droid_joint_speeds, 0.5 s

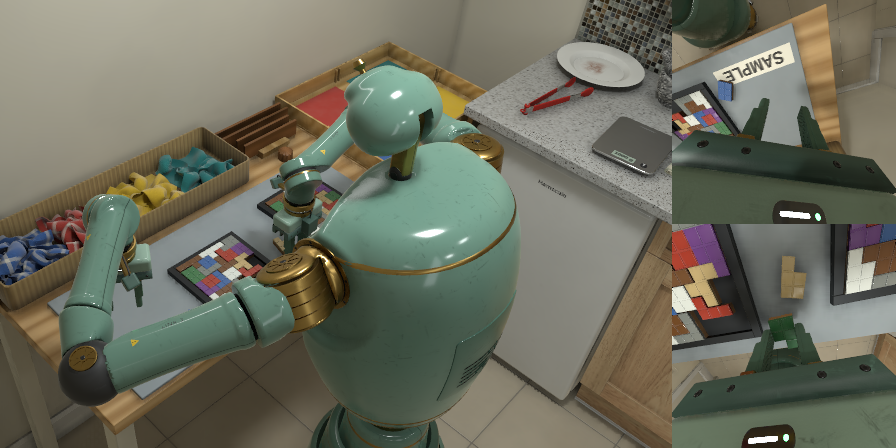R joints 92 26 -106 119 -132 92 65, 365 -74 63, 0 0 -100, 5 -100 0, 31. L joints 67 70 -55 120 125 -123 -123, 410 338 162, 0 0 -100, 53 85 0, 41. Torso joints 305. Base. Camera -439 812 1215, 46 -59 -67, -73 -67 9

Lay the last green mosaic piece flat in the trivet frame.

[-0.02, -0.38, 0.09, -0.59, 0.15, 0.02, -0.17, 0.74, 0.00, 0.00, 0.00, 0.00, 0.00, 0.00, 0.01, 0.63, 0.000, 0.000, 0.000, 0.000]
